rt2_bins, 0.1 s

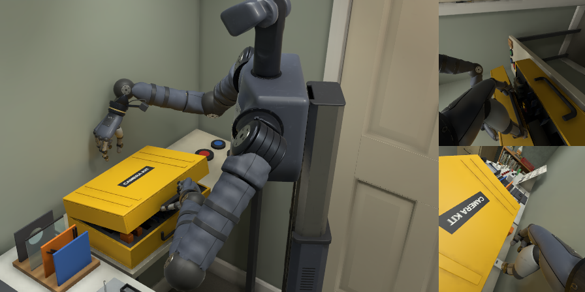R 528 -277 181, -5 -3 -100, 56 83 -5, 26, tips 15 18 125, 15 75 126, 6 44 75, -10 40 66, -21 39 60. L 300 -67 156, 70 -47 -54, 56 83 0, 85, tips 17 5 125, 26 -95 127, 5 -95 125, -10 -43 56, -22 -42 51. Base. Camera 153 1429 1290, 1 -85 -53, -100 -3 3

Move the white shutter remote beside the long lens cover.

0 129 129 128 128 128 128 185 128 128 128 128 128 128 128 128 128 128 128 128 128 128 128 128 128 128 128 128 128 68 128 127 127 128 129 128 128 128 128 128 128 128 128 128 128 128 128 128
